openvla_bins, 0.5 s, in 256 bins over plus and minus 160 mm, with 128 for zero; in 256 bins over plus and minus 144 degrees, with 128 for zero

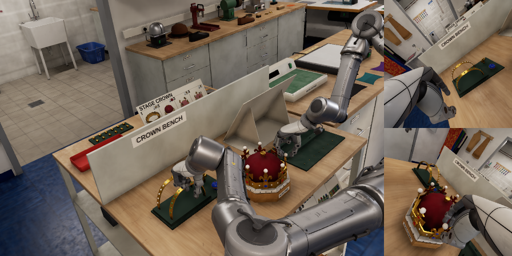R 376 101 1303, 6 86 50, -92 -14 36, 20, tips 16 32 134, 26 69 136, 7 69 135, -11 44 71. L -2 200 1044, 11 86 50, 66 31 -68, 16, tips 15 -28 134, 17 -73 135, 7 -47 80, -11 -44 71. Base. Camera 1797, -11 -86 -50

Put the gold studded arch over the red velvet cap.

137 93 125 128 130 129 49 128 128 128 128 128 128 128 128 128 128 128 128 118 110 143 128 128 128 22 128 125 128 128 131 128 128 128 128 128 128 128 128 128 128
